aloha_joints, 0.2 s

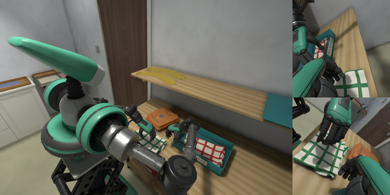R joints 37 77 -43 102 113 -66 -71, 415 -302 114, 0 2 -100, 15 99 2, 41, tips 15 19 124, 21 74 125, 4 75 126, -12 75 122, -27 77 109. L joints 52 11 -75 111 39 -71 19, 311 -176 111, 0 -3 -100, -35 94 -2, 40, tips 15 -19 125, 21 -75 125, 4 -74 125, -12 -75 122, -28 -77 109. Torso joints 278. Base. Camera -137 -589 786, 63 58 -51, 67 -74 -1
[0.908, 0.196, -1.312, 1.942, 0.678, -1.234, 0.334, 0.42, 0.015, -0.019, 0.125, 0.021, -0.075, 0.125, 0.004, -0.074, 0.125, -0.012, -0.075, 0.122, -0.028, -0.077, 0.109, 0.650, 1.340, -0.749, 1.780, 1.973, -1.156, -1.236, 0.42, 0.015, 0.019, 0.124, 0.021, 0.074, 0.125, 0.004, 0.075, 0.126, -0.012, 0.075, 0.122, -0.027, 0.077, 0.109, 0.278, 0.000, 0.000, 0.000]

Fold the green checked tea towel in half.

[0.897, 0.237, -1.290, 2.021, 0.637, -1.301, 0.427, 0.42, 0.015, -0.019, 0.125, 0.021, -0.075, 0.125, 0.004, -0.075, 0.126, -0.012, -0.075, 0.122, -0.028, -0.077, 0.109, 0.620, 1.422, -0.729, 1.793, 2.025, -1.096, -1.200, 0.42, 0.015, 0.019, 0.124, 0.021, 0.075, 0.125, 0.004, 0.075, 0.126, -0.012, 0.075, 0.122, -0.027, 0.077, 0.109, 0.278, 0.000, 0.000, 0.000]
